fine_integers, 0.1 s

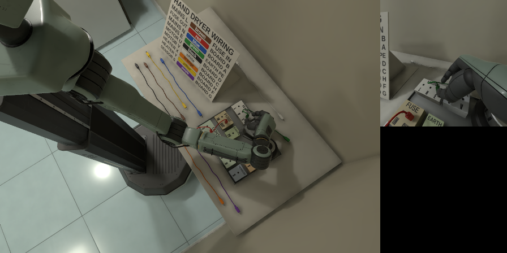R 593 13 958, -34 51 -79, 80 60 5, 9, tips 20 36 148, 21 77 150, 8 53 85, -14 48 79. Base. Camera 396 -329 2045, -7 28 -96, 100 -3 -8
59304,1331,95779,-11182,-22792,-4401,944,1981,3626,14842,2064,7677,14984,805,5283,8529,-1358,4836,7893,0,0,0

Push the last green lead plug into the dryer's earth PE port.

59908,574,97111,-11944,-24160,-3827,915,1973,3641,14842,2029,7682,14974,766,5308,8802,-1358,4862,7973,-5,1,1
